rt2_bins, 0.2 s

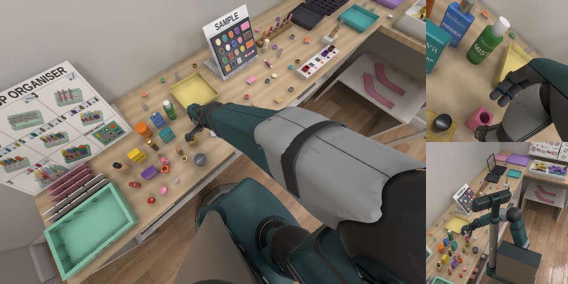R 106 490 54, -2 0 -100, 15 99 0, 42, tips 15 18 125, 21 75 126, 4 75 125. Base. Head 52 69. Camera -25 217 605, 23 28 -93, 78 -62 0

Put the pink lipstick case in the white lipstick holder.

0 128 128 118 128 128 128 143 128 128 128 128 128 128 128 128 128 128 128 128 128 128
